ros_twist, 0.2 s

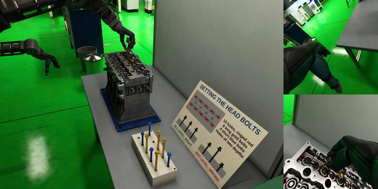R 669 -512 348, 1 -1 -100, 64 -77 1, 4, tips 15 36 125, 24 54 126, 7 56 126, -10 43 55. L 576 -4 163, 0 0 -100, -100 0 0, 96, tips 15 12 123, 21 -106 124, 4 -106 125, -13 -107 122. Camera -445 -968 782, 80 26 -54, 31 -95 0

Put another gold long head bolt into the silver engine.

right_twist: {linear: {x: -0.002, y: 0.003, z: -0.032}, angular: {x: 0.00, y: 0.00, z: 0.00}}
right_gripper: {position: 0.000}
right_thumb: {thumb_x: 0.000, thumb_y: 0.000, thumb_z: 0.000}
right_index: {index_x: 0.000, index_y: 0.000, index_z: 0.000}
right_middle: {middle_x: 0.000, middle_y: 0.000, middle_z: 0.000}
right_ring: {ring_x: 0.000, ring_y: 0.000, ring_z: 0.000}
left_twist: {linear: {x: 0.000, y: 0.000, z: 0.000}, angular: {x: 0.00, y: 0.00, z: 0.00}}
left_gripper: {position: 0.096}
left_thumb: {thumb_x: 0.000, thumb_y: 0.000, thumb_z: 0.000}
left_index: {index_x: 0.000, index_y: 0.000, index_z: 0.000}
left_middle: {middle_x: 0.000, middle_y: 0.000, middle_z: 0.000}
left_ring: {ring_x: 0.000, ring_y: 0.000, ring_z: 0.000}
